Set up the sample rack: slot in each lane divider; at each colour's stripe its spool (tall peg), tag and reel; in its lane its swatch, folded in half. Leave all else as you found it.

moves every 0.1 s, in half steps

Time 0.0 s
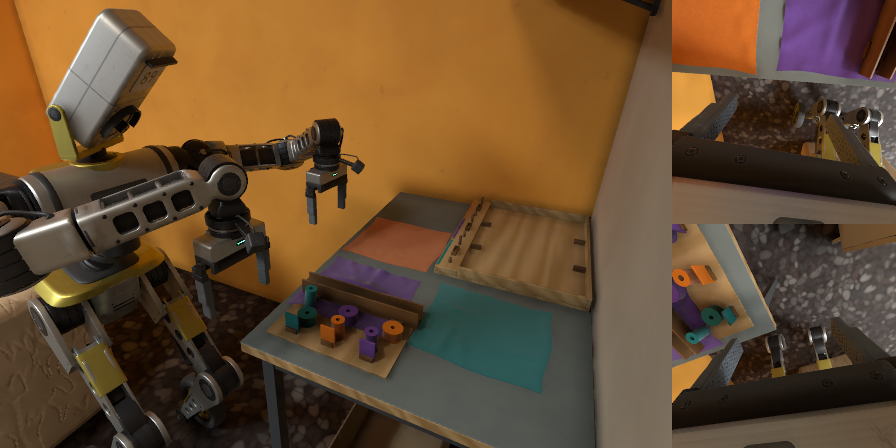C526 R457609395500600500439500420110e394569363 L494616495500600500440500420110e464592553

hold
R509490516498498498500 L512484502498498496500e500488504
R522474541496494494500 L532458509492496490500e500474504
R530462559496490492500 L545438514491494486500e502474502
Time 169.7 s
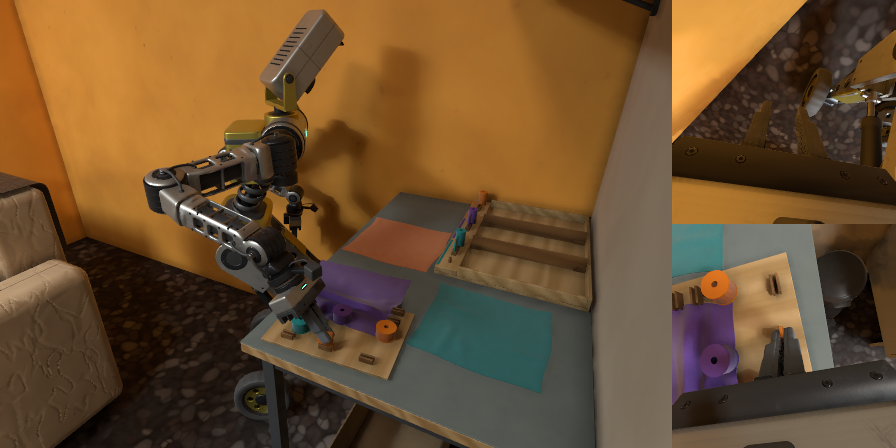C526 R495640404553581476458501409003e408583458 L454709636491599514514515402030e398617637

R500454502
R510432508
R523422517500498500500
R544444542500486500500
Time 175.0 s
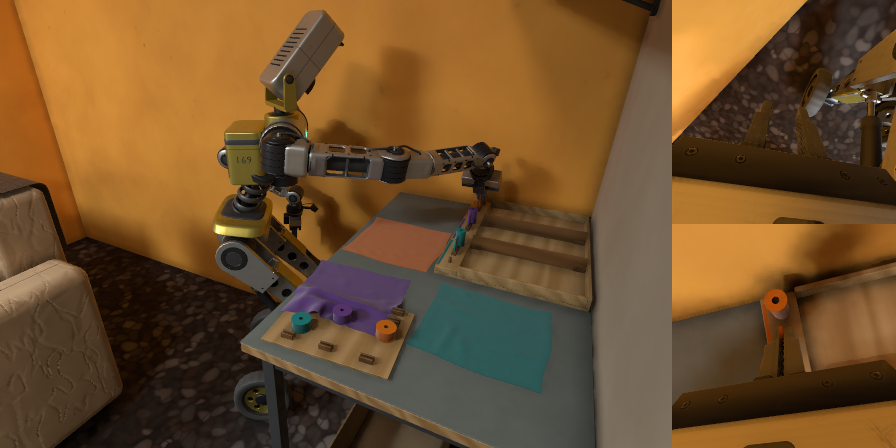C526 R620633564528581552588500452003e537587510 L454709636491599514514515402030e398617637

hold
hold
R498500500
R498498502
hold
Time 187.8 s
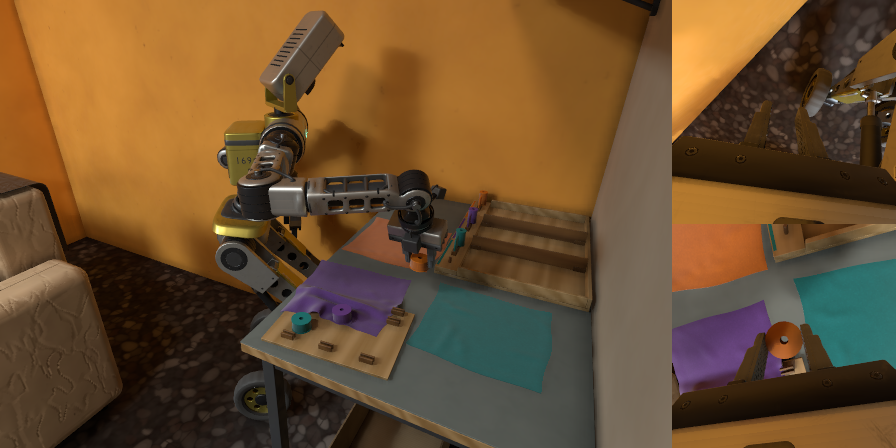C526 R548622448519591536588500452040e464577434 L454709636491599514514515402030e398617637

R561488581
R561490583
R559490584e562504509 Le500498500
R557488584
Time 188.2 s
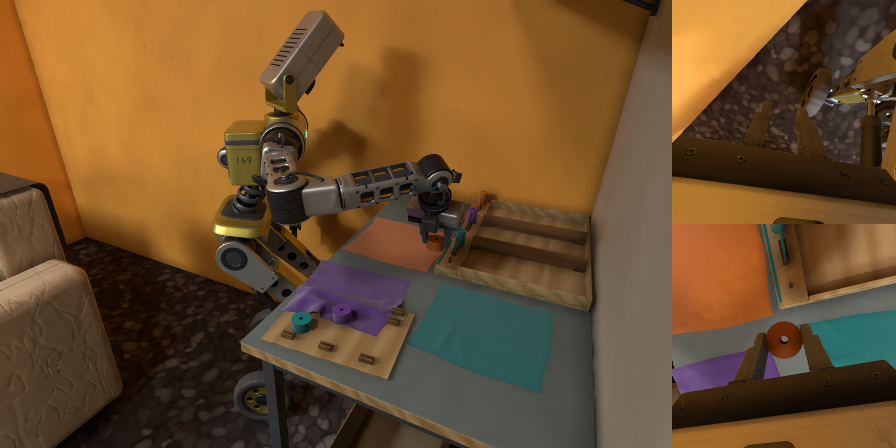C526 R560619466520591536588500452040e477580435 L454709636491599514514515402030e398617637

R559484582
R557494584
R555498584
R555500584
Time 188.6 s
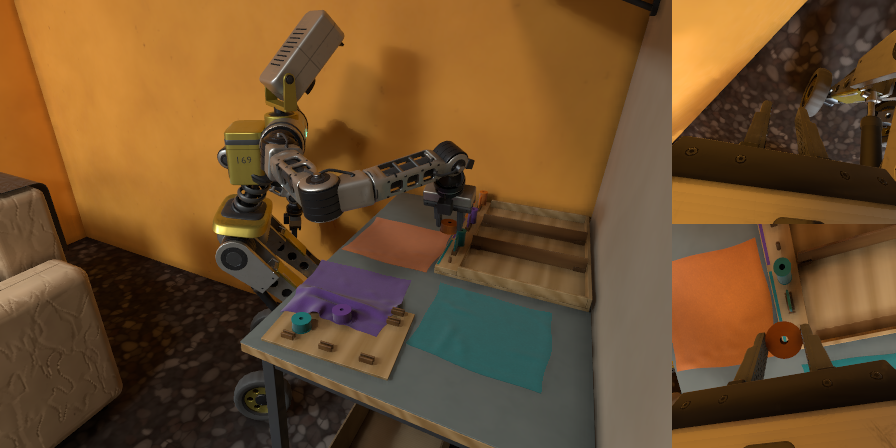C526 R572618484519591536588500452040e492581440 L454709636491599514514515402030e398617637

R555498582
R555498584502500498500
R555500584
R553500584
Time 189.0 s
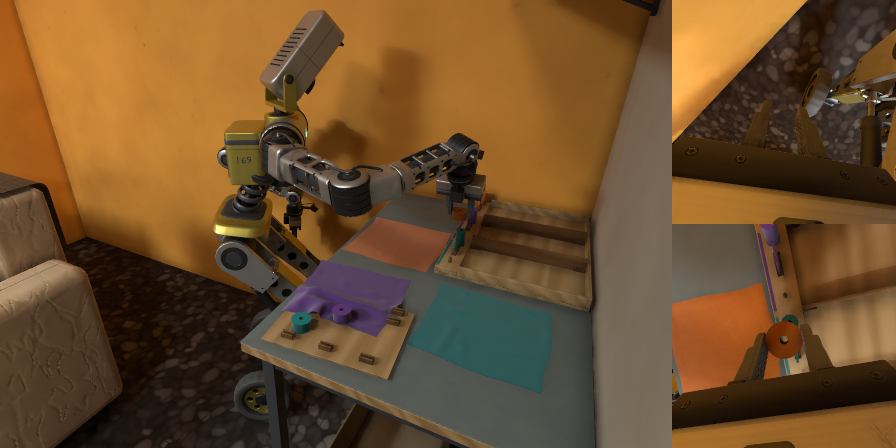C526 R584618502520591537588500452040e508582449 L454709636491599514514515402030e398617637

R549498584e562494553
R545498584e556492554
R543500582e554494558
R547500582
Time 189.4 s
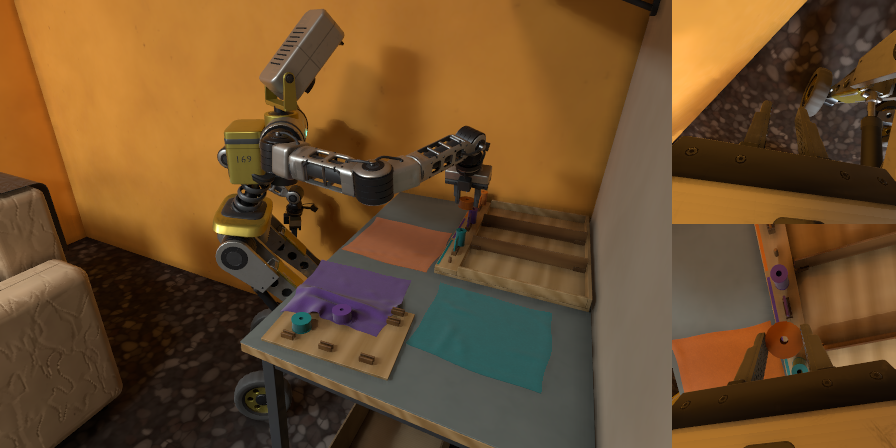C526 R594618520520591537588501452040e520581461 L454709636491599514514515402030e398616637

R551500582
R551500586
R548500590
R548500590
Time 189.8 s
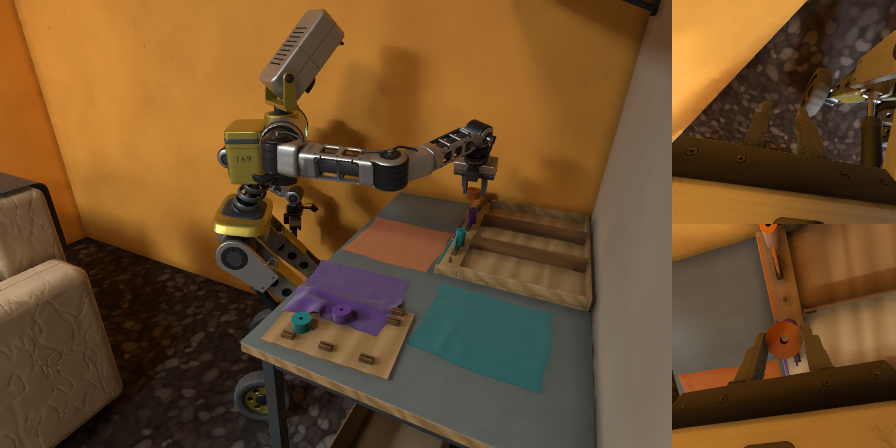C526 R604618539519591537588501452040e531580479 L454709636491599514514515402030e398616637

R547504582
R534518553
R517534523
R510542506
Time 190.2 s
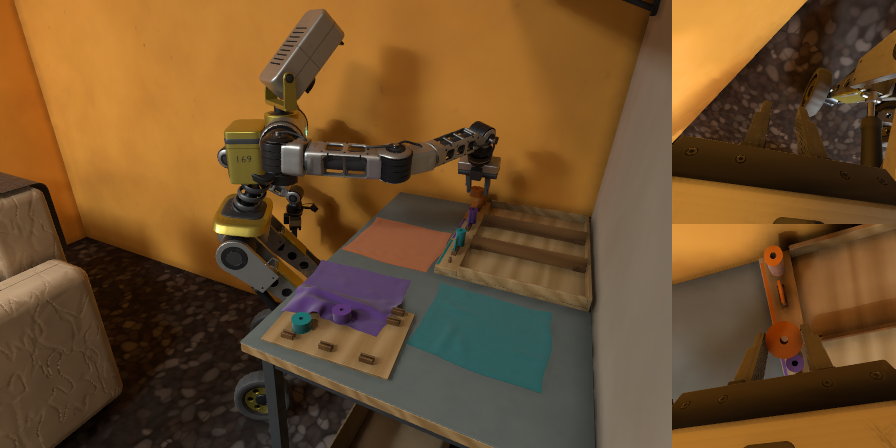C526 R610623549520591537588500452040e536581495 L454709636491599514514515402030e398616637

R508542506
R508542508
R508538504
R506524502
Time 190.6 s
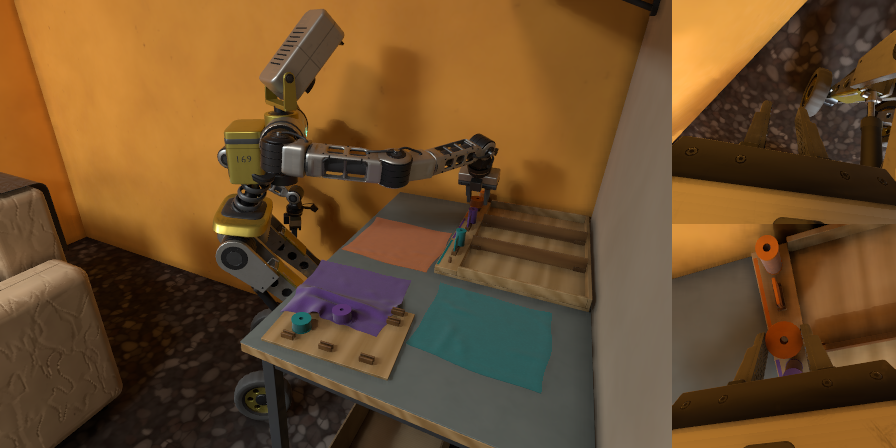C526 R612631550520591537588500452040e536585498 L454709636491599514514515402030e398616637

hold
hold
hold
R500502500
R500506500
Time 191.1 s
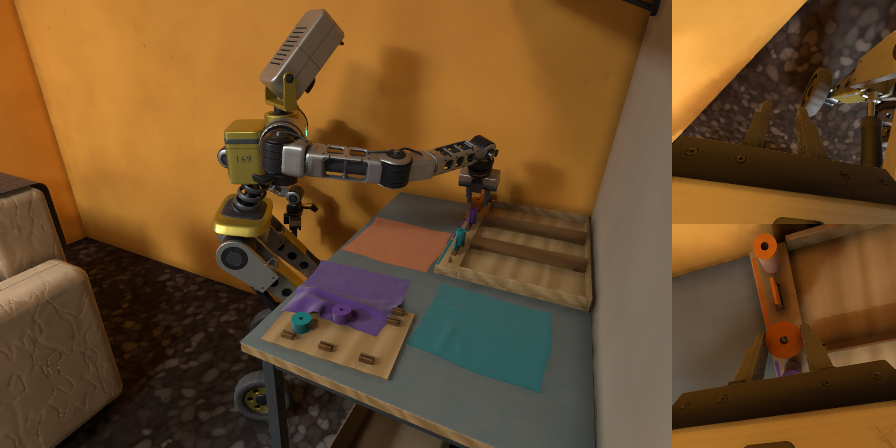C526 R612632550520591537588500452040e536585498 L454709636491599514514515402030e398616637

R500512500
R500514500
R500512500
R500512500e500498498
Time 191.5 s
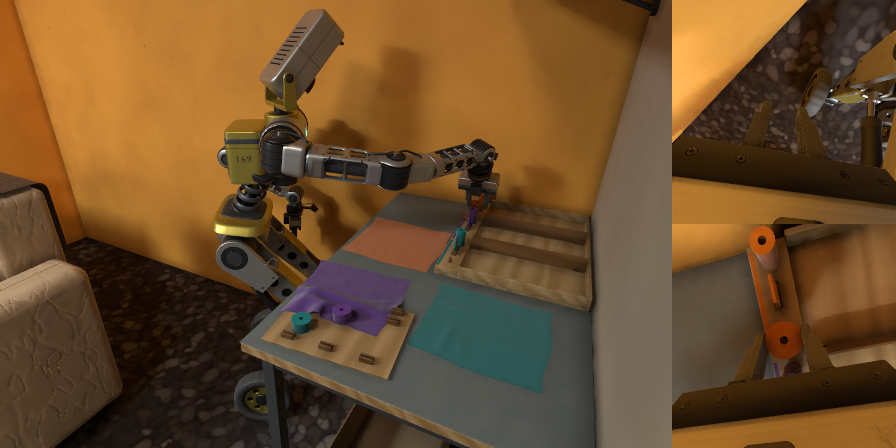C526 R612635550520591537588500452040e536587498 L454709636491599514514515402030e398616637

R502512500
R502510498
R498508500
R498510500
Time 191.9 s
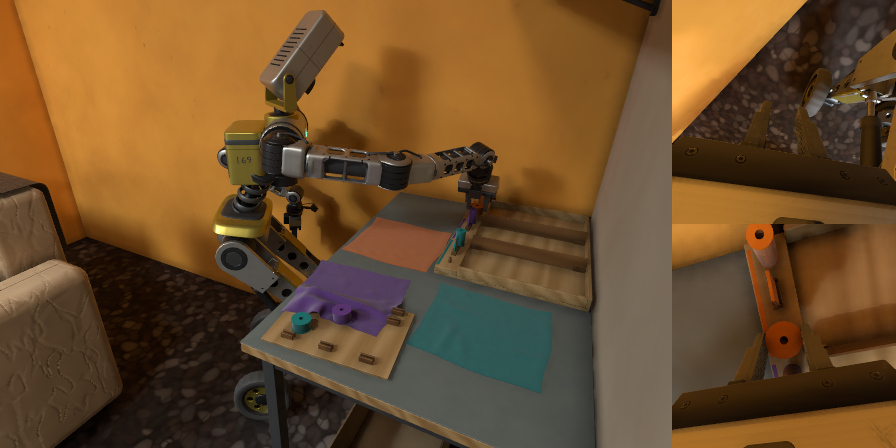C526 R612637550520591537588500452040e536587498 L454709636491599514514515402030e398617637

R500510500
R500510500
R500510500
R500510500
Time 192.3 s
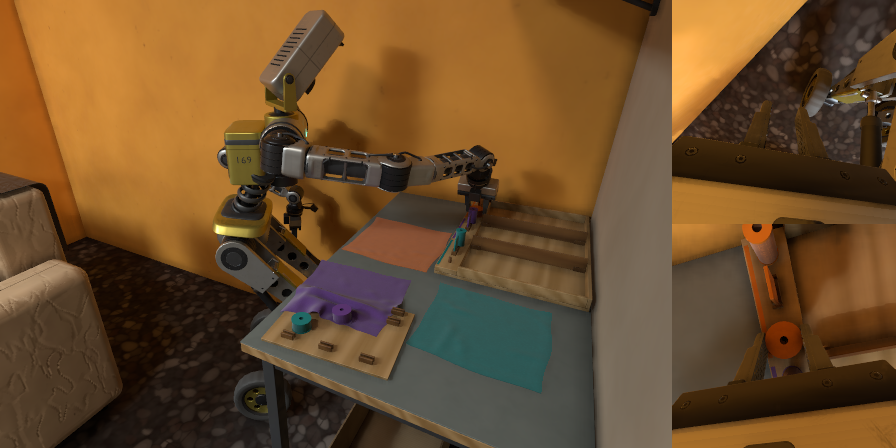C526 R612639550520591537588500452040e536588499 L454709636491599514514515402030e398617637

R500510500
hold
hold
R500504500500500500514
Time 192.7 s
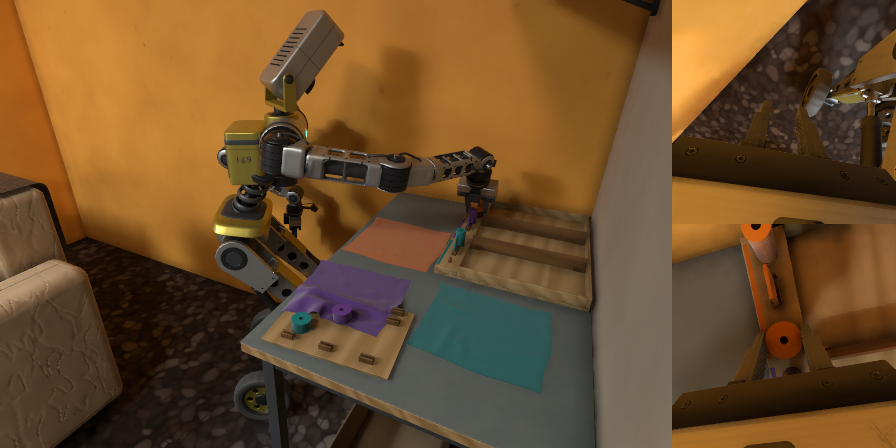C526 R612640550520591537588500452040e536589499 L454709636491599514514515402030e398617637

hold
hold
hold
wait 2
R500484500500500500506
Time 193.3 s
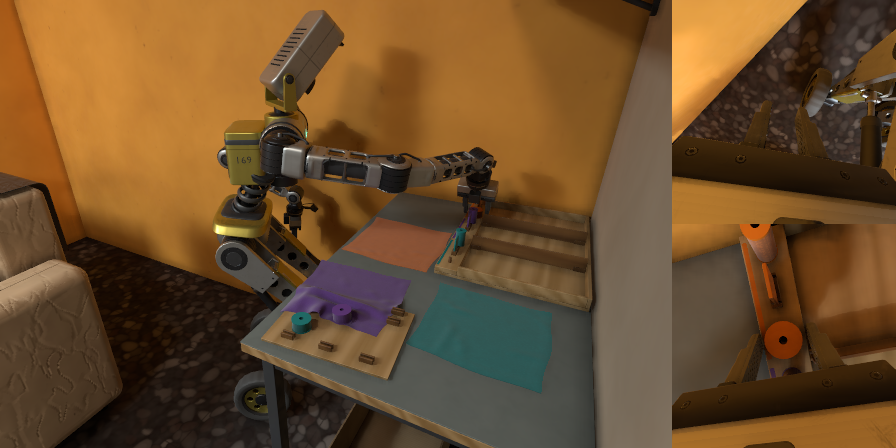C526 R612640550520591537588500452054e536589499 L454709636491599514514515402030e398617637

R500468500
R498462498
R496462496
R494458492
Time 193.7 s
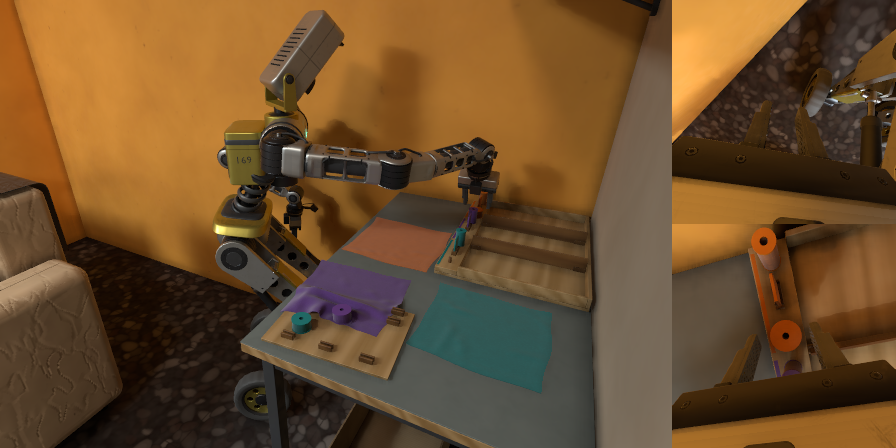C526 R612632550521591537588500452060e536586497 L454709636491599514514515402030e398617637

R490454490
R486456489
R485460485
R469470465498500502500
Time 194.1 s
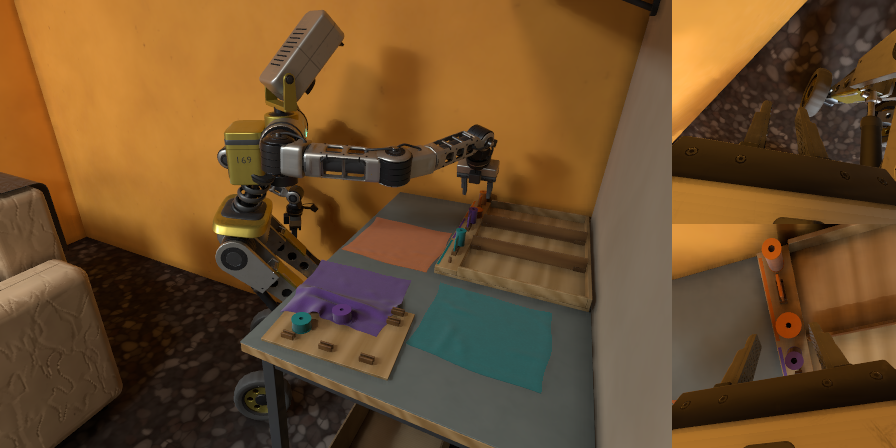C526 R609623547521591537588500452060e535582492 L454709636491599514514515402030e398617637

R454484440e475492419
R449490426498502504500
R449490426496502504500
R449492428496502504500
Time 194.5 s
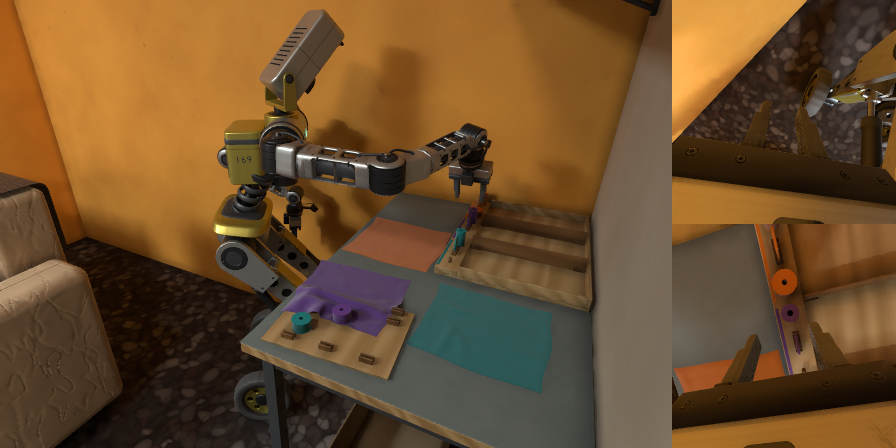C526 R598620531520592534587500451060e529581475 L454709636491599514514515402030e398617637

R447494426496502504500
R445494424496502504500
R445492426496500504500
R445492426496500504500e446492440
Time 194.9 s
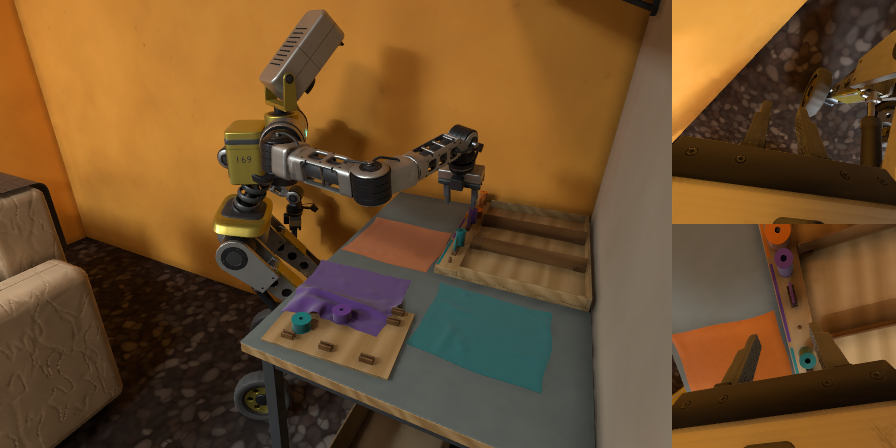C526 R586618515518593531587500450060e519581460 L454709636491599514514515402030e398617637

R443496426496502504500e442490442
R435498425496502504500
R427502429
R421504429496500502500
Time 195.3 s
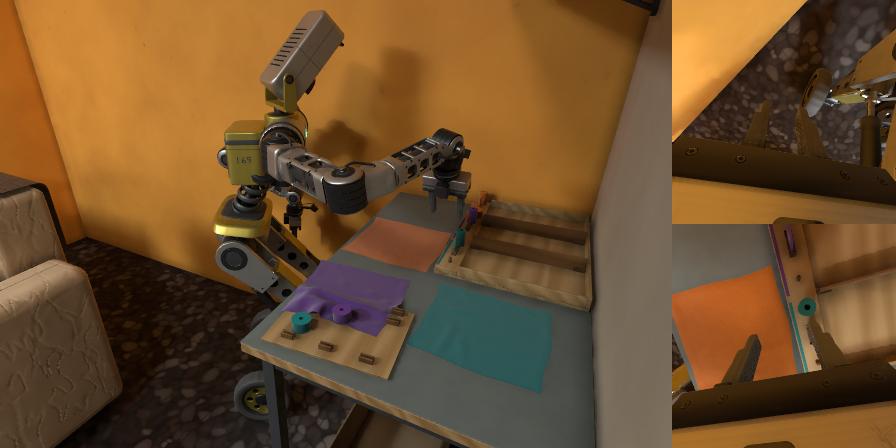C526 R572618499517594529586500449060e505580447 L454709636491599514514515402030e398617637

R417506427496502504500
R415506428
R415508432498500504500
R417506435496500504500
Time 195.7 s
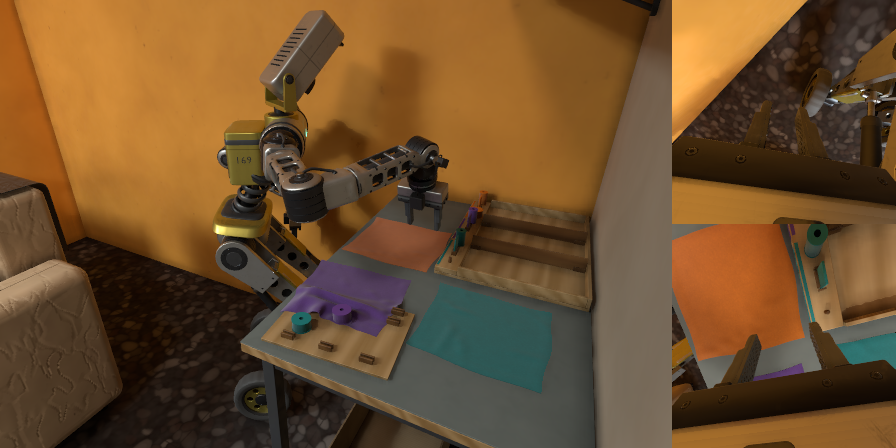C526 R554620484516595526585500448060e485580437 L454709636491599514514515402030e398617637

R417502435496502504500
R415502432
R415504428498502502500
R413504428496500504500
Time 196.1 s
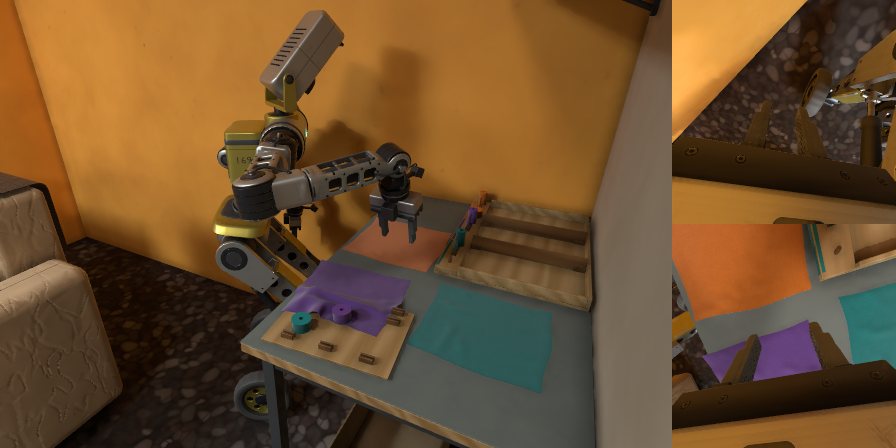C526 R535620469515596524585500447060e462577434 L454709636491599514514515402030e398617637

R413504428496500504500e398494510
R415502428496502502500e401498518
R415502428498502502500e407498524
R415502430498502504500e415496529
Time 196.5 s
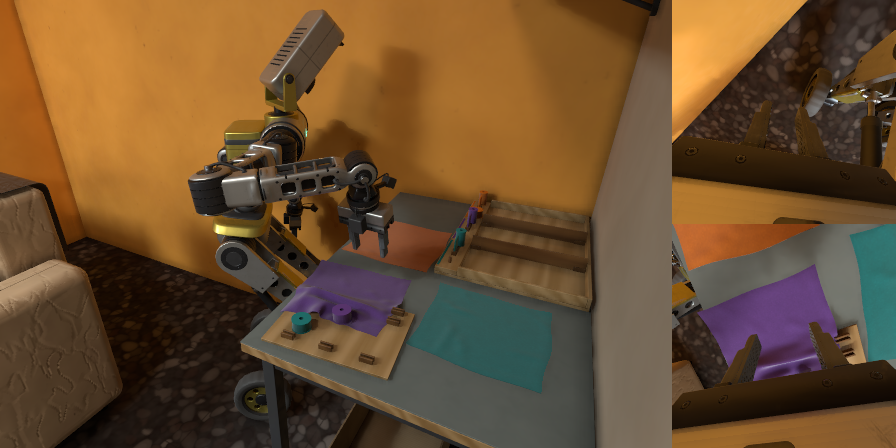C526 R517621454514597522584500446060e440576438 L454709636491599514514515402030e398617637

R417504431496502504500e425498531
R419504431
R421504433496500502500
R417508433496502504500
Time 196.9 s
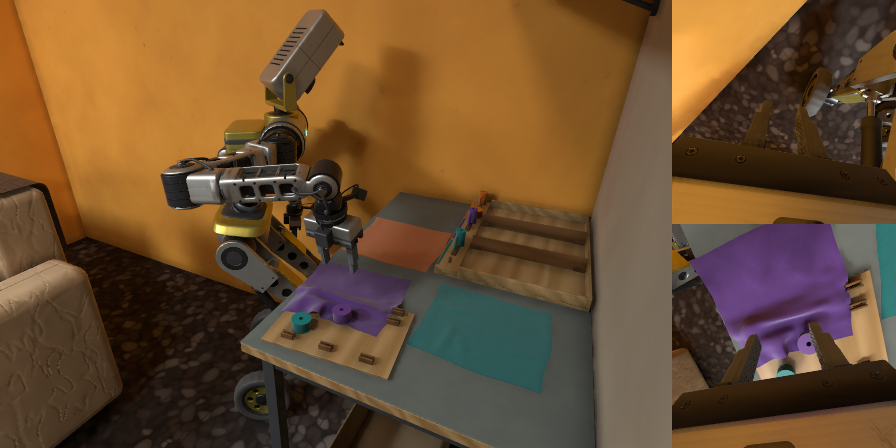C526 R499622439512597519584500445060e424576445 L454709636491599514514515402030e398617637

R417514431496502504500
R430526437
R446538448e477512517
R454546454
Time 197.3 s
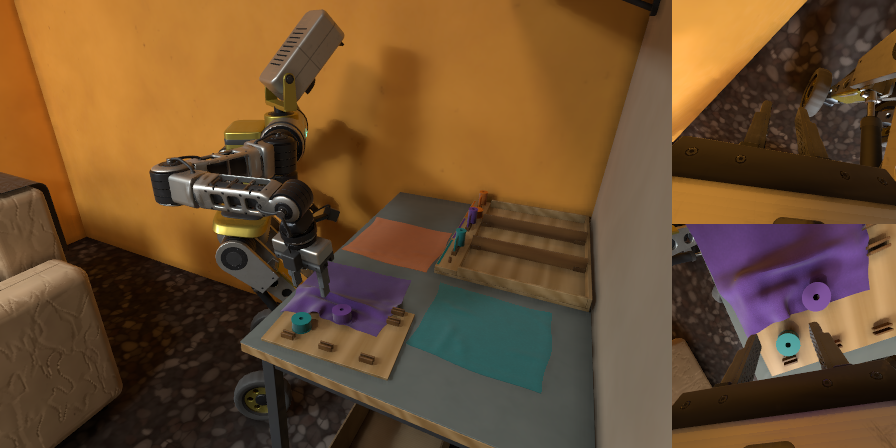C526 R485628426511598518583501445060e416576450 L454709636491599514514515402030e398617637

R456544458
R471528475
R490510492
hold
hold
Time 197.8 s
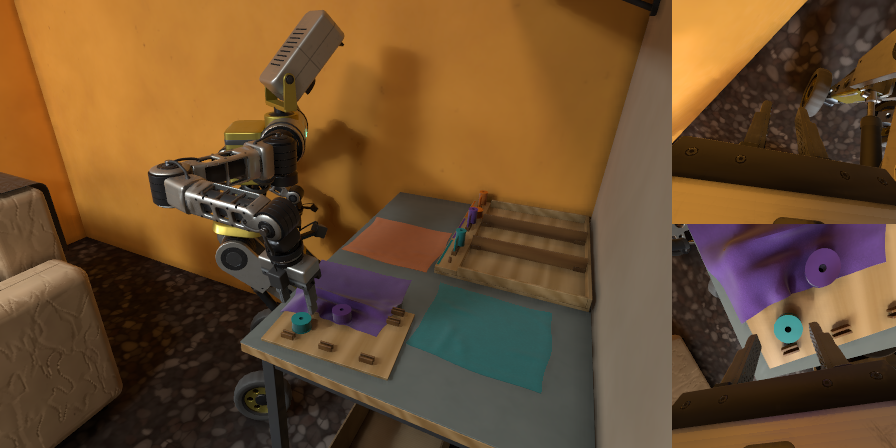C526 R480633421511598518583500445060e414578452 L454709636491599514514515402030e398617637

hold
R504522498
R506546496
R504556494
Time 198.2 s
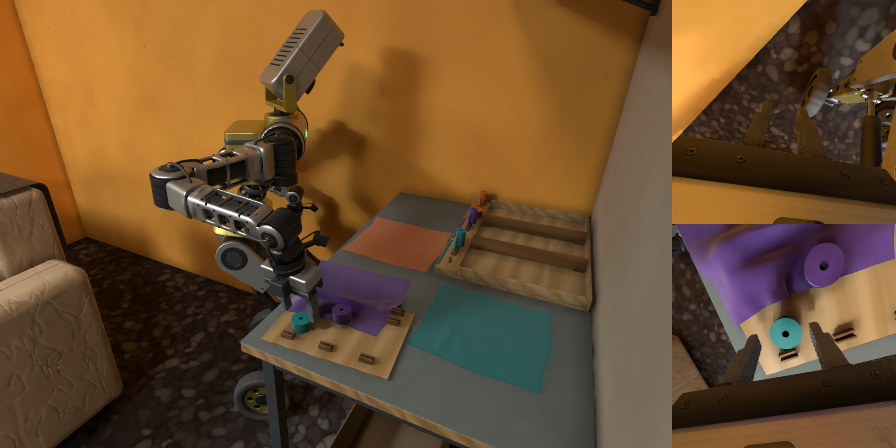C526 R481639421511598518583501445060e415579451 L454709636491599514514515402030e398617637

R502548496
R502530498
hold
hold
hold
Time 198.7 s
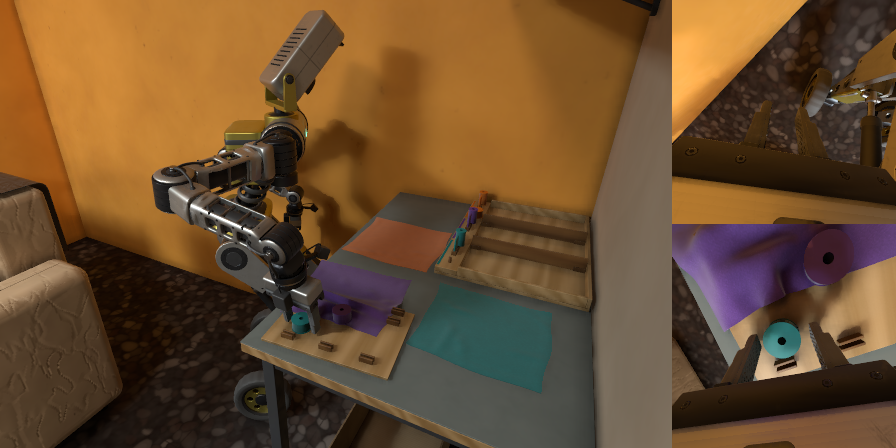C526 R481645421511598518583500445060e416580451 L454709636491599514514515402030e398617637

R500500500498500500494
hold
R500500500500500500494
hold
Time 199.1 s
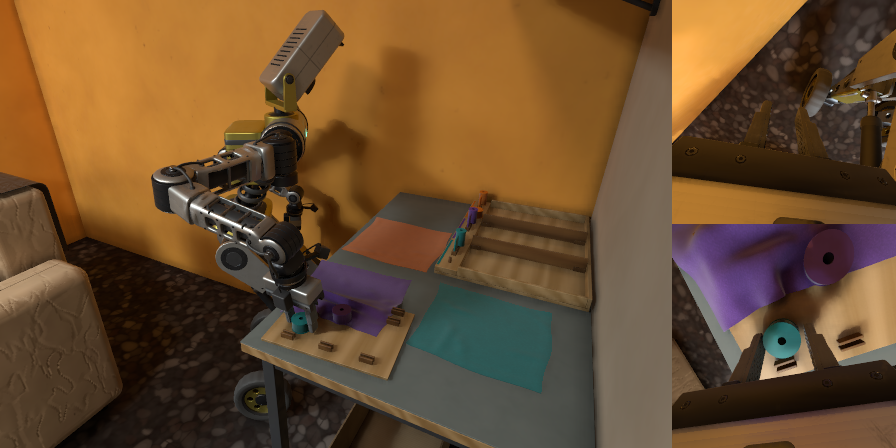C526 R481645421511598517583500445048e416580451 L454709636491599514514515402030e398617637

R500500500500500500494
hold
R500500500500500500494
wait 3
R500500500500500500494
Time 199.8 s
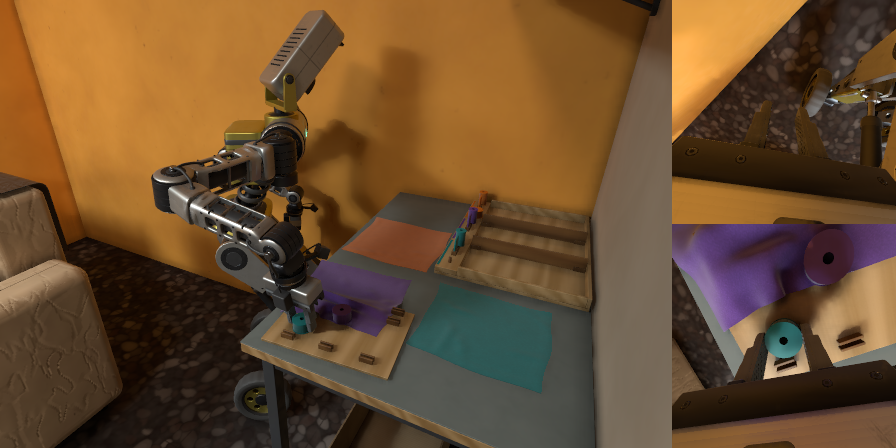C526 R481645421511598517583500445041e416580451 L454709636491599514514515402030e398617637

hold
hold
R500484500
R502468500e498500502
R502462500
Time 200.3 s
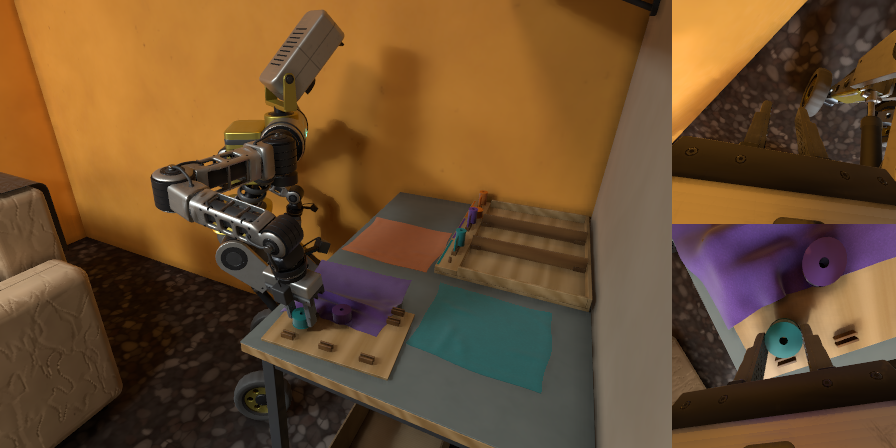C526 R482640421511598517583500445041e415580451 L454709636491599514514515402030e398617637

R504464500
R516464509
R531460515
R537458520
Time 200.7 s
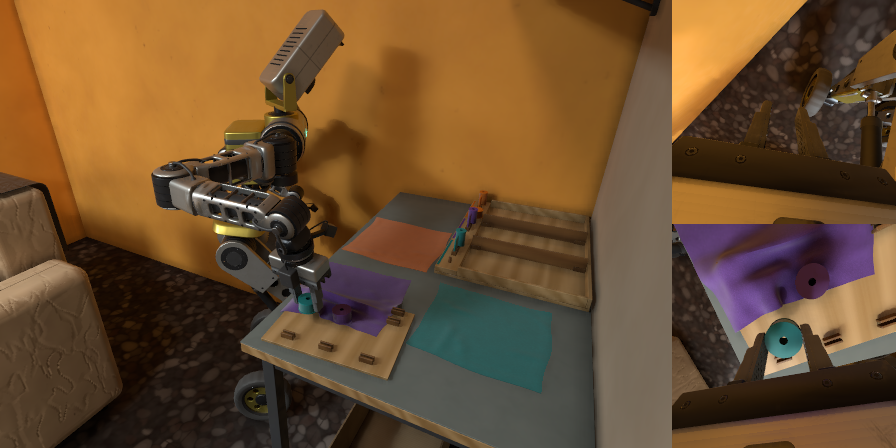C526 R486632423511598517583500445041e417578450 L454709636491599514514515402030e398617637

R541462522
R561476534
R582490549500498500500
R592496556500496500500e557504464
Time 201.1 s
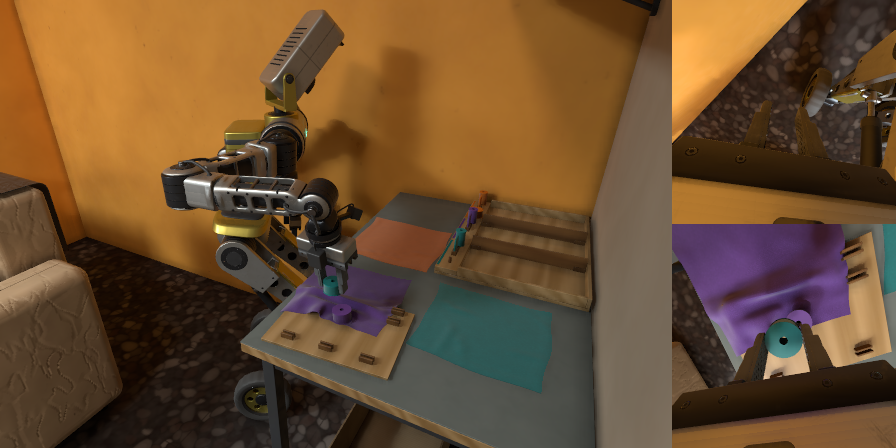C526 R500627431511598517584500445041e424576445 L454709636491599514514515402030e398617637

R590496556e565508465
R590498554502498498500
R592500554502496498500
R590500554
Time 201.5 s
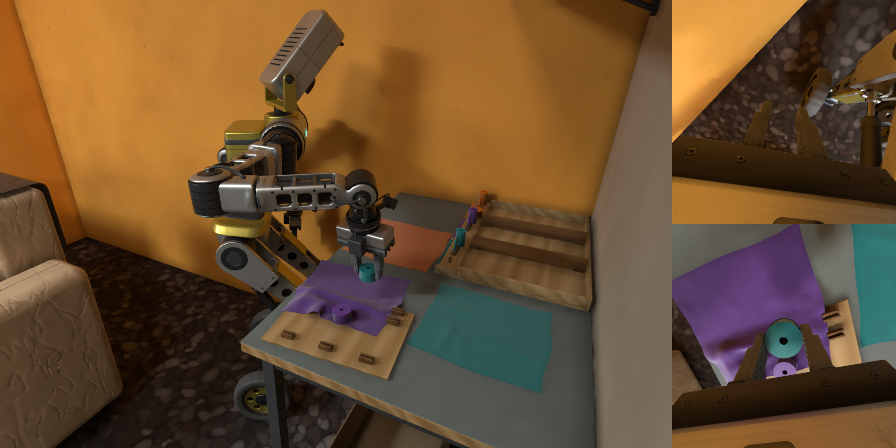C526 R520627443510598518585500448041e440577438 L454709636491599514514515402030e398617637

R588498554500498500500
R586498554500498500500
R584498553500496498500
R586498554
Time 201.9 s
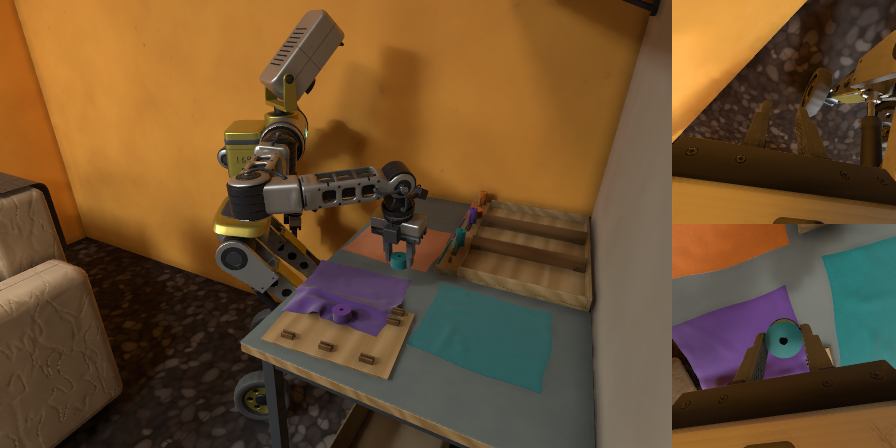C526 R538627455510598518586500449041e459578434 L454709636491599514514515402030e398617637

R588498554500498500500
R590498554500496500500
R592496554
R592500556498498498500
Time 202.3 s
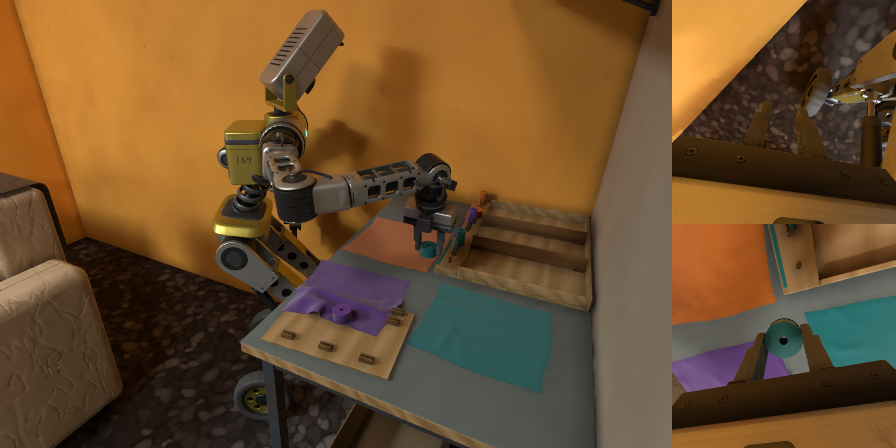C526 R558626467510598518587501451041e481579436 L454709636491599514514515402030e398617637

R586506556498498498500e593502530
R564514547e567500525
R543520532
R529524523
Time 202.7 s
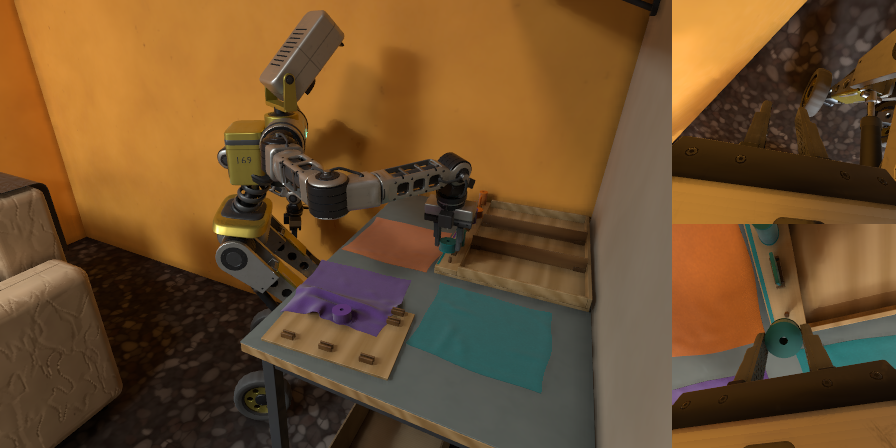C526 R570630476510598518588500452041e496580442 L454709636491599514514515402030e398617637

R525522521
R515516515
hold
hold
hold
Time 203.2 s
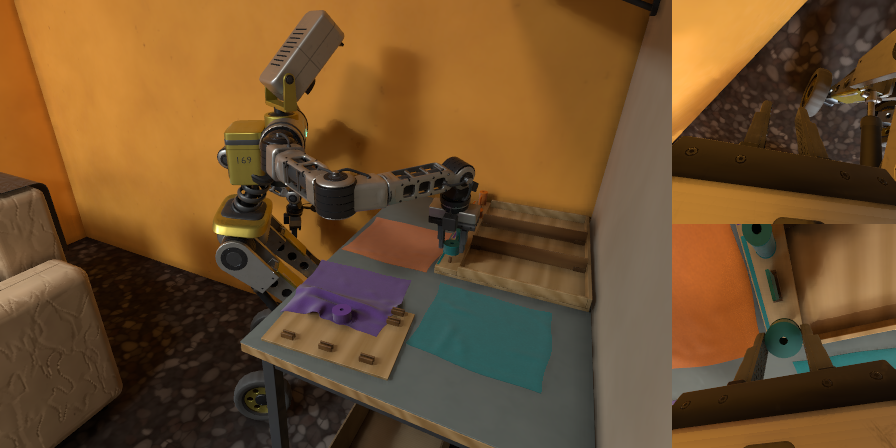C526 R573632478510598518588500452041e500581444 L454709636491599514514515402030e398617637

R500502500
R500506500
R502508502
R500510502
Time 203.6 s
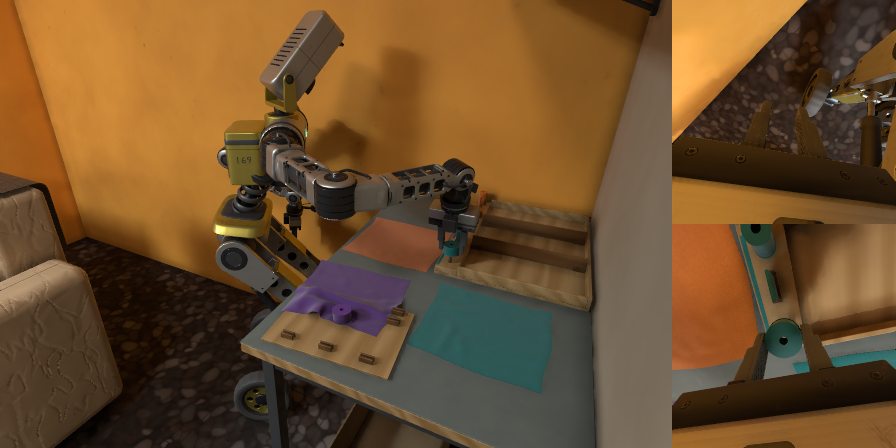C526 R573634479510598518588500452041e500582444 L454709636491599514514515402030e398617637

R500510500
R500510500
R502512502
R502512502
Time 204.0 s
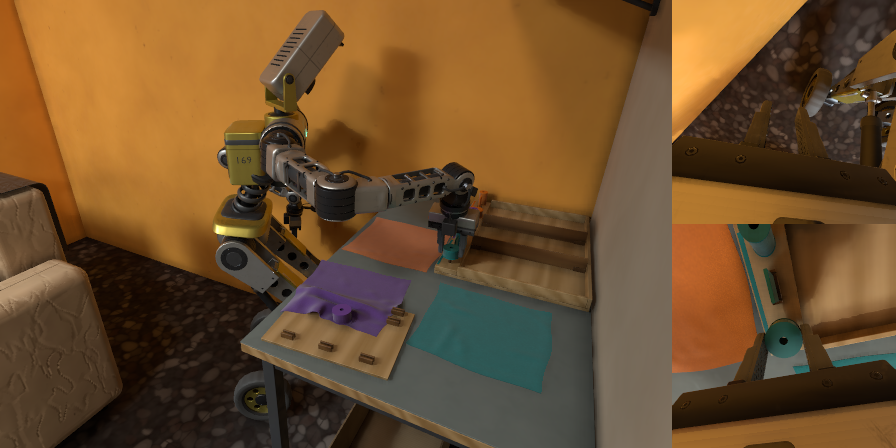C526 R573636479510598518588500452041e500582444 L454709636491599514514515402030e398617637

R500512500
R498512500
R500514500
R500512500
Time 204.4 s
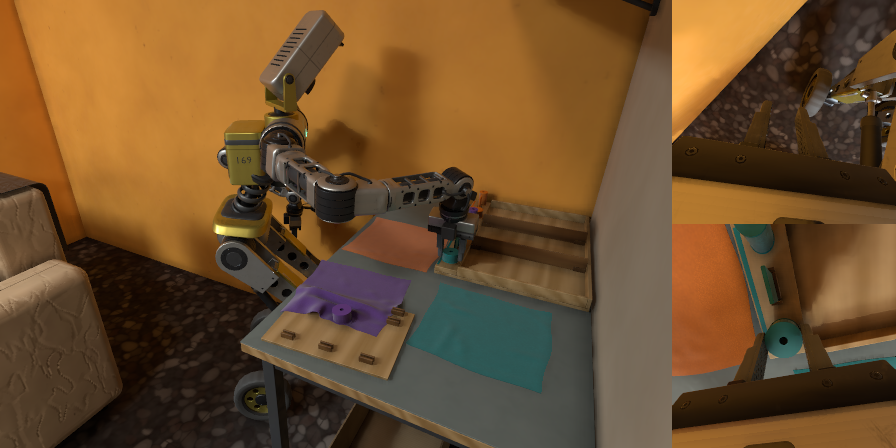C526 R573639479510598518588500452041e500583444 L454709636491599514514515402030e398617637

R502510500
R500510500
R500510500
R500506500
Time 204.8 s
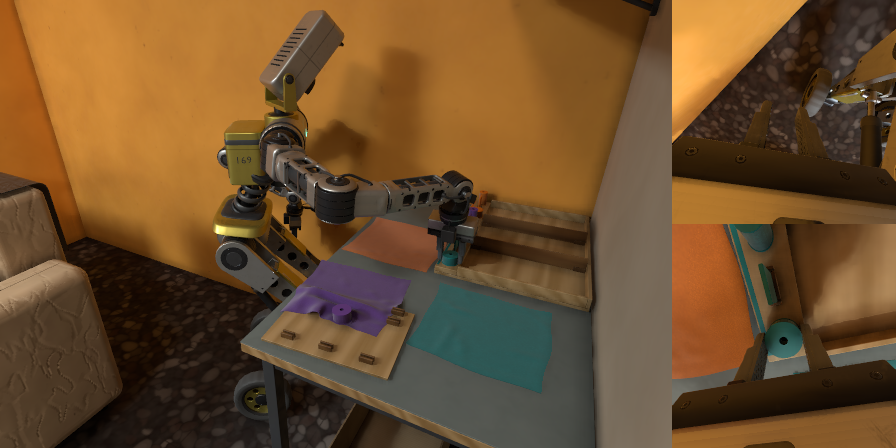C526 R573641479510598518588500452041e500584444 L454709636491599514514515402030e398617637

R500504500
hold
hold
R500500500
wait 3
R500500500500500500515
hold
